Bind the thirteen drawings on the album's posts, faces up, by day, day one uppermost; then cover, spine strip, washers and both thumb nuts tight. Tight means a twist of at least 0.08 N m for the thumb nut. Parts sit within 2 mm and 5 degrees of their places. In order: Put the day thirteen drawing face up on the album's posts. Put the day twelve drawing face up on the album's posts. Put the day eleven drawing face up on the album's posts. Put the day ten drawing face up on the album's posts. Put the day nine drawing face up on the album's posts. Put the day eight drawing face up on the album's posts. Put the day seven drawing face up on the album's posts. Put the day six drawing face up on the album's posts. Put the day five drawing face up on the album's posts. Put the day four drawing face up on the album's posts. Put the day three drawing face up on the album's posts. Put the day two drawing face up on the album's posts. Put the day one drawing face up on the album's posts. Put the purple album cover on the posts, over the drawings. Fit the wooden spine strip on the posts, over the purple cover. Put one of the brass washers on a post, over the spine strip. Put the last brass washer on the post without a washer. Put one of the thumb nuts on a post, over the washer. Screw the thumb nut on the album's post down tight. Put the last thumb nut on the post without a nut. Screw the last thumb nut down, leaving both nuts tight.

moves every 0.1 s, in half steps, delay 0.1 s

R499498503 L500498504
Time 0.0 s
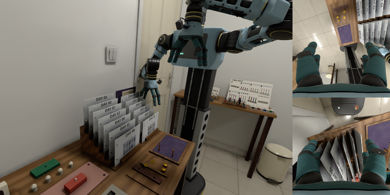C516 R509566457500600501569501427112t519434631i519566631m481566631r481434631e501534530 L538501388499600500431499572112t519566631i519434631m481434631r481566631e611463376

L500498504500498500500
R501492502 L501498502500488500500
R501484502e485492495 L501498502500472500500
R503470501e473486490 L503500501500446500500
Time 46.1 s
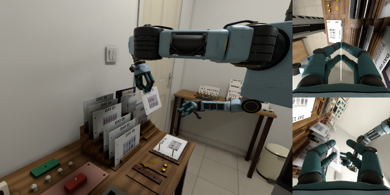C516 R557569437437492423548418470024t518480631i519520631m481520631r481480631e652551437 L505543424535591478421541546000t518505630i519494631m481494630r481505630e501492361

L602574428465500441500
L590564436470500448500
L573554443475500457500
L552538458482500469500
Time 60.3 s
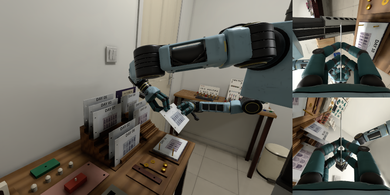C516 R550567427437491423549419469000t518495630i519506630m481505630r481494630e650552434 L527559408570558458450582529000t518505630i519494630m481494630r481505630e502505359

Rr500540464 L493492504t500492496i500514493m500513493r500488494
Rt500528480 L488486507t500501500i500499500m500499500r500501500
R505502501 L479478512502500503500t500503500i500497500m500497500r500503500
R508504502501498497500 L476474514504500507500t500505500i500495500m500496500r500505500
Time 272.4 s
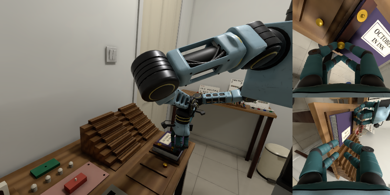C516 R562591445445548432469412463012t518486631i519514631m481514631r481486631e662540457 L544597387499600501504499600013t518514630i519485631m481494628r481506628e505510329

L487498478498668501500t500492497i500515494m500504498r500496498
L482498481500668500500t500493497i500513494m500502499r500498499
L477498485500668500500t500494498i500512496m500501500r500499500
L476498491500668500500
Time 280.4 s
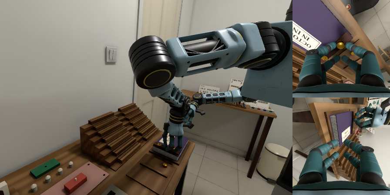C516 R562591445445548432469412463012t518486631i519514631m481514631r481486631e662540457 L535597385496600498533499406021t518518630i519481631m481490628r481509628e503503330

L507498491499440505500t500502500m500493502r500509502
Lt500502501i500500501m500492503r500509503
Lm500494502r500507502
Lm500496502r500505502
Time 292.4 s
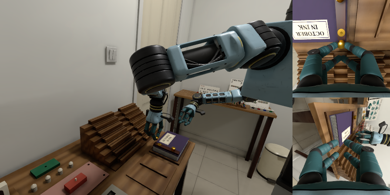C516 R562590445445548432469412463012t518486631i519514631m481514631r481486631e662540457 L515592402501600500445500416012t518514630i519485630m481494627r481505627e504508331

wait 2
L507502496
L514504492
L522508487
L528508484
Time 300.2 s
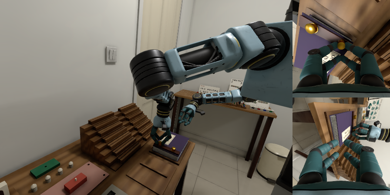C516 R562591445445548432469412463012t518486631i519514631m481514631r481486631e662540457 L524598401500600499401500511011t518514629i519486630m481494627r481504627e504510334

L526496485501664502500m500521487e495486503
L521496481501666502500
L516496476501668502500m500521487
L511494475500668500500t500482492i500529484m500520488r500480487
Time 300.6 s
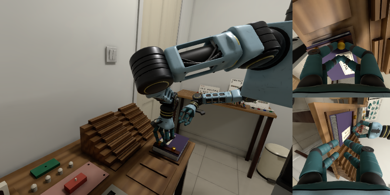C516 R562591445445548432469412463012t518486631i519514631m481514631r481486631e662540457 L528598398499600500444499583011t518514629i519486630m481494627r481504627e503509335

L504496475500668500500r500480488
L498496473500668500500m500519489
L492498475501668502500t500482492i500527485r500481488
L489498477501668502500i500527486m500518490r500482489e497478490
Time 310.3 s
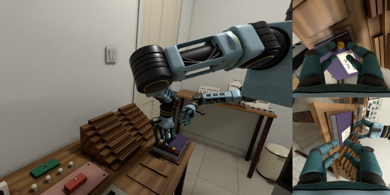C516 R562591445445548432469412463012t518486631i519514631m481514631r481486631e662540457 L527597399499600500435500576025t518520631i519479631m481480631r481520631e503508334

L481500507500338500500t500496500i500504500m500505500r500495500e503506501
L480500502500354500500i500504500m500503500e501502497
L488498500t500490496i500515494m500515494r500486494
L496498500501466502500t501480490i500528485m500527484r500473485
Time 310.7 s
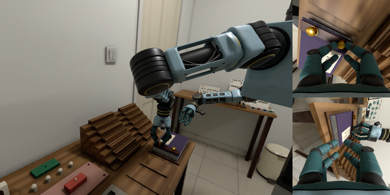C516 R562591445445548432469412463012t518486631i519514631m481514631r481486631e662540457 L524597400500600499400500500017t518516631i519483631m481486631r481515631e504509334

L509498499501542502500t501478488i500530482m500529482r500472482
L518498499501602502500t500483491i500525486m500517490r500483490
L525496495500642500500t500483493i500525488m500516492r500484492
L527496491498660501500t500484493m500515492r500485492
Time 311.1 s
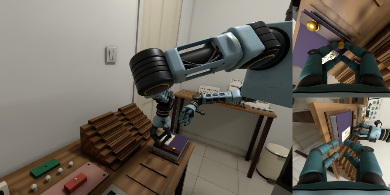C516 R562591445445548432469412463012t518486631i519514631m481514631r481486631e662540457 L524597401499600499400499501012t519513630i519485630m481495627r481505627e504509334

L526496485498666501500
L523496480500666500500t500485493i500524488m500515492r500485492e497486502
L519496477500668500500t500486494i500523489m500513493r500487493e496484498
L513496474500668500500i500521490m500512494r500488494e496480493
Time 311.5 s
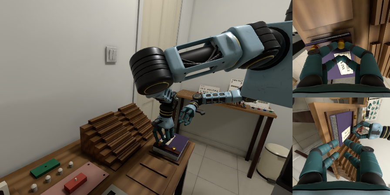C516 R562591445445548432469412463012t518486631i519514631m481514631r481486631e662540457 L527597399499600500436499577012t519513630i519485630m481495627r481506627e503509334

L505498474501668502500t500487495i500521491e497482490
L501498474500668500500i500520491m500511495r500489495e497482488
L494498474500668500500e498482485
L488498475500668500500t500488495i501519492m500510495r500490495e498480485
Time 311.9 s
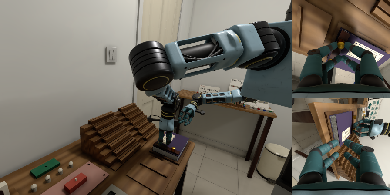C516 R562591445445548432469412463012t518486631i519514631m481514631r481486631e662540457 L528597395499600501520499598013t519514630i519485631m481495628r481506627e503506333

L482498478501668502500t500489496i501518493m500509496r500491496
L480498482501668502500i501517493m500508496r500492496
L477498488501668502500t499490497i501516494m500507497r500493497
L475500494500668500500i501515494m500506497r500494497
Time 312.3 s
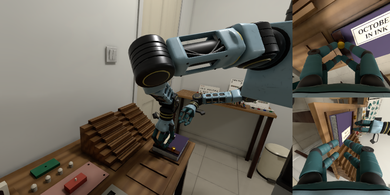C516 R562591445445548432469412463012t518486631i519514631m481514631r481486631e662540457 L526597392500600502589499546013t519514631i519485631m481495628r481506628e503503330

L475498501498668501500t500491497i501514495m500505498r500495498
L476498507500668500500t500492497i501512495m500503498r500497498
L479498512501668502500t500494497i501510496m500501499r500499499e494488517
L482498517501668502500t500495498i501509497m500500499r500501500e493490520
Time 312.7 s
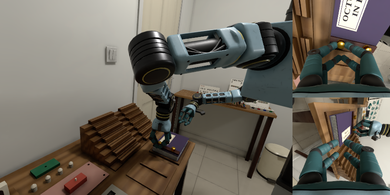C516 R562591445445548432469412463012t518486631i519514631m481514631r481486631e662540457 L522597392501600501591499459013t519514631i519484631m481494628r481507628e502501330

L487498522501668502500i501508497m500499500
L493498523500660500500t500493498i501512496m500503499r500496499
L498498517500618500500t500490496i501517493m500508496r500492496
L502498511t500489496i501518492m500509496r500491496
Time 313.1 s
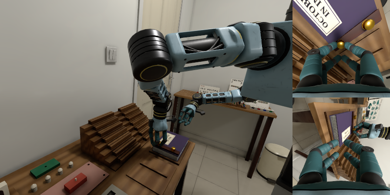C516 R562591445445548432469412463012t518486631i519514631m481514631r481486631e662540457 L519597395501600500525500403014t519514631i519484631m481493628r481508628e502500333

L503498505501530502500i501517493
Lt500490496i501516493m500507497r500494497
Lt500491497i502515494m500506498r500494498
Li502515494r500495498
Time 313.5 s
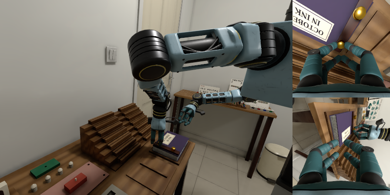C516 R562591445445548432469412463012t518486631i519514631m481514631r481486631e662540457 L519597396501600500496500400013t519514631i519484631m481494628r481506628e501500334

L502496499500498500500t500493498i501511496m500504499r500496499
L502496496500482500500t500498499i500504499m500501499r500498499
L505496492500460500500t500501500i500499500m500499500r500501500
L505496485500420500500t500503500i500497500m500497500r500503500
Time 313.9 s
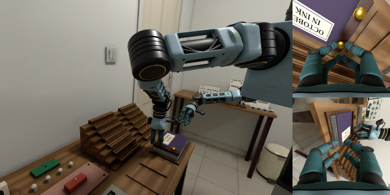C516 R562591445445548432469412463012t518486631i519514631m481514631r481486631e662540457 L519597396501600500500500400015t519515631i519484631m481494628r481507628e501500334

L509498481500382500500t500505500i500495500m500495500r500505500
L512498477500354500500t500506499i500494499m500490501r500509501
L516500476499340498500t500504500i500496500m500490502r500510502
L521498481500334500500i500499500m500491502r500509502e503502489
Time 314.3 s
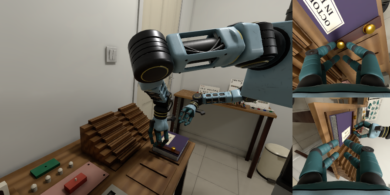C516 R562590445445548432469412463012t518486631i519514631m481514631r481486631e662540457 L520597393501600501557500418025t519520631i519479631m481487629r481513629e502500331

L525498488500332500500r500506502e501502495
L526498494500332500500m500496501
L528498500500332500500
L528500504500332500500
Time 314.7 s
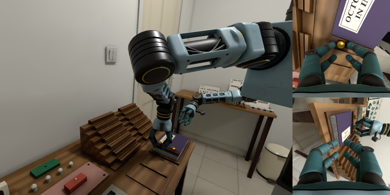C516 R562590445445548432469412463012t518486631i519514631m481514631r481486631e662540457 L523597391501600501600500492027t519521631i519479631m481480631r481520631e502501330

L528500509500332500500r500501500
L524500514500332500500
L521500520500332500500e499516522
L515500521500332500500
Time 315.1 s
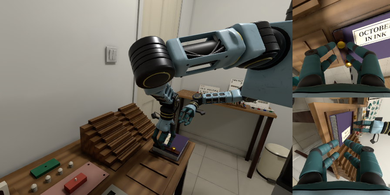C516 R562591445445548432469412463012t518486631i519514631m481514631r481486631e662540457 L527597393500600501568500573026t519521631i519479631m481479631r481521631e503504331

L510500524500332500500
L504500526500332500500
L499500526500332500500
L494498525501332502500
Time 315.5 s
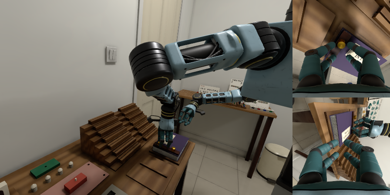C516 R562591445445548432469412463012t518486631i519514631m481514631r481486631e662540457 L528597396499600500485500599026t519521631i519479631m481479631r481521631e503506333

L487498522501332502500t500495500i500505500m500504500r500495500
L481498518500332500500e501508506
L478498513500334500500t500495500m500504500
L477496509500338500500t500495500i500505500m500504500r500495500
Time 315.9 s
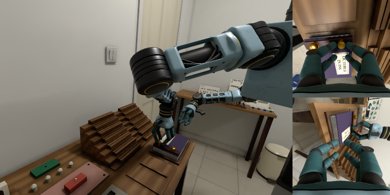C516 R562590445445548432469412463012t518486631i519514631m481514631r481486631e662540457 L526597400499600499413500550019t519517631i519482631m481482631r481517631e503509335

L480498502500352500500m500504500
L487498498500404500500t500494498i500509497m500509497r500491497
L496498498500466500500t500482491i500526486m500525487r500475487
L510500497500544500500t500474484i500537475m500534476r500465476
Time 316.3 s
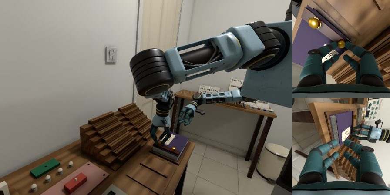C516 R562591445445548432469412463012t518486631i519514631m481514631r481486631e662540457 L523597401500600499402500482014t518515631i519485631m481488630r481511630e504510334

L519498496501602502500t500478488i500532480m500524484r500476484
L526498494501642502500t500479490i500532482m500521488r500479487
L526498489501658502500e495490508
L526498485500666500500e494486506
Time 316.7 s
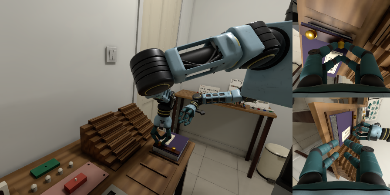C516 R562591445445548432469412463012t518486631i519514631m481514631r481486631e662540457 L525597400499600499405499531012t518513630i519486631m481495627r481505627e504510334

L521498481500668500500
L516498476500668500500t500480490i500531483m500519488r500480488
L510498473500668500500t500480491i500529484m500518489r500481489
L504498472501668502500t500481491r500482489
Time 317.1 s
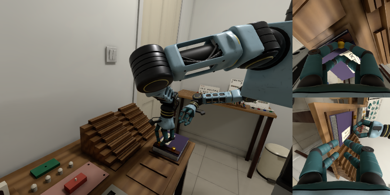C516 R562591445445548432469412463012t518486631i519514631m481514631r481486631e662540457 L528597397499600500465499594012t518514630i519485631m481495627r481505627e503507334

L497500472501668502500i500528485m500517490
L491500473501668502500t500482492r500482490
L486500476498666501500m500516491r500483490e497478490
L482500481498668501500i500527486
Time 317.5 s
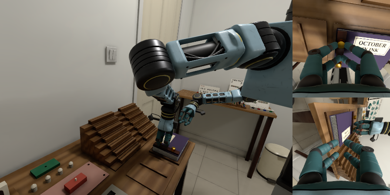C516 R562590445445548432469412463012t518486631i519514631m481514631r481486631e662540457 L528597393499600502551499586012t518514630i519486631m481495627r481505627e503505331

L477498485498668501500
L476498491500668500500
L475498496500668500500
L476500503500668500500
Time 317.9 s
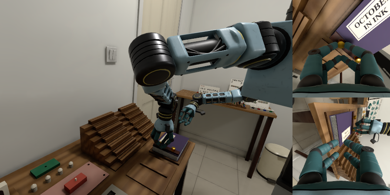C516 R562591445445548432469412463012t518486631i519514631m481514631r481486631e662540457 L524597391500600501599499514012t518514630i519485631m481495627r481505627e503502330

L479500508500668500500
L480500514500668500500e493490516
L485500518500668500500
L487500522500668500500t500483493i500527486m500515491r500484491
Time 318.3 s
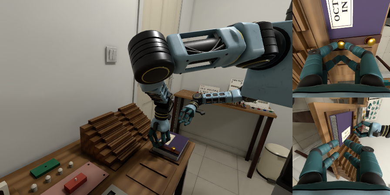C516 R562591445445548432469412463012t518486631i519514631m481514631r481486631e662540457 L520597392501600501573499431012t518513630i519485631m481495627r481505627e502501330

L493500523501660502500
L497500518500618500500
hold
L502500503500530500500t500484493i500526487m500514492r500485492
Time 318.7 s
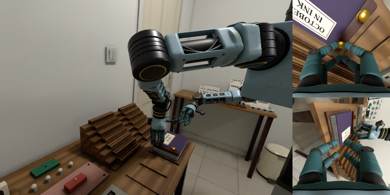C516 R562591445445548432469412463012t518486631i519514631m481514631r481486631e662540457 L519597396502600500503500400012t518514630i519485631m481495627r481505627e501500334

Li500525487
hold
Li499525488m500513493r500486492
L503498498501498502500t500488496i500519492m500510495r500489495
L503498498500488504500t500496499i500507498m500503499r500496499
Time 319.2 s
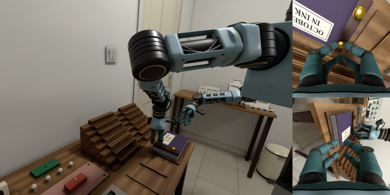C516 R562591445445548432469412463012t518486631i519514631m481514631r481486631e662540457 L519597396502600500495500400012t518514630i519485631m481495627r481506628e501500334

L504498495499470505500t500501500i500499500m500499500r500501500
L506498490500440507500t500503500i500497500m500497500r500503500
L506498487498412508500t500505500i500495500m500495500r500505500
L509498483498392508500t500506500i500494500m500491502r500510502
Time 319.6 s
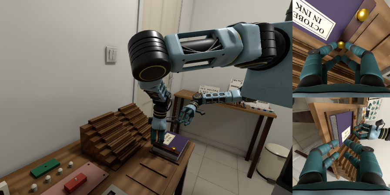C516 R562591445445548432469412463012t518486631i519514631m481514631r481486631e662540457 L519597396499600499508499400017t518516631i519483631m481493628r481507628e501500334

L511496484497382506500t500504500m500490502r500510502e500502504
L516498484497378506500i500499500m500491503r500509502
L515498486496382505500m500493502r500506501
L513498490496412505500r500504501
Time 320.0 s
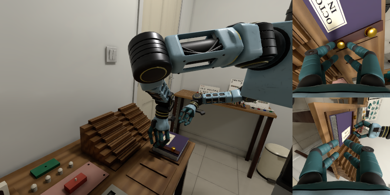C516 R562590445445548432469412463012t518486631i519514631m481514631r481486631e662540457 L520597393497600497563499422027t518521631i519478631m481484630r481517630e502501334

hold
L505498497498478501500
L503498498500492500500
hold
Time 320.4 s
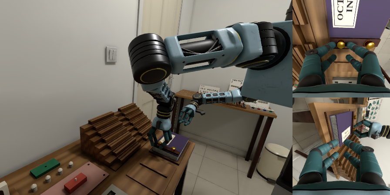C516 R562591445445548432469412463012t518486631i519514631m481514631r481486631e662540457 L521597392497600494587500451026t518521631i519479631m481480631r481520631e502502334

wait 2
L503500501
L501500502t500496500i500505500m500505500r500495500
hold
Lt500496500i500505500m500505500
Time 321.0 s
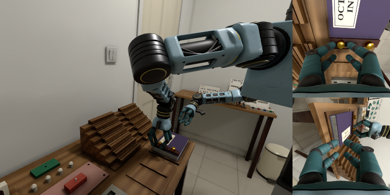C516 R562591445445548432469412463012t518486631i519514631m481514631r481486631e662540457 L521597392497600494588500452025t518520631i519480631m481480631r481520631e502502334

Lt500496500i500505500m500505500r500495500
Lt500496500i500505500m500505500r500495500
Lt500501500i500501500m500505500
Lt500501500m500505500r500495500
